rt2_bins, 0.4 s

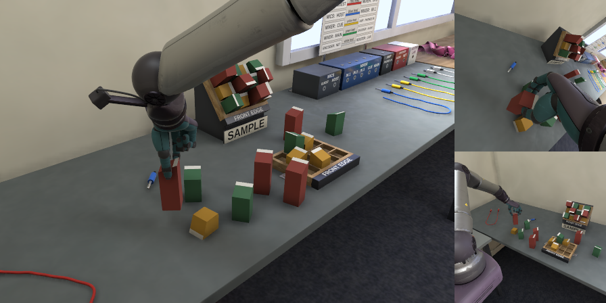R 644 267 135, -2 2 -100, 73 -68 -3, 33, tips 15 23 124, 24 71 125, 6 71 125, -9 40 58, -21 40 53. Base. Camera 96 614 502, 65 -60 -46, -67 -74 0

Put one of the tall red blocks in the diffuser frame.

0 130 98 150 137 140 185 206 128 128 128 128 128 128 128 128 128 128 129 127 128 128 127 128 128 128
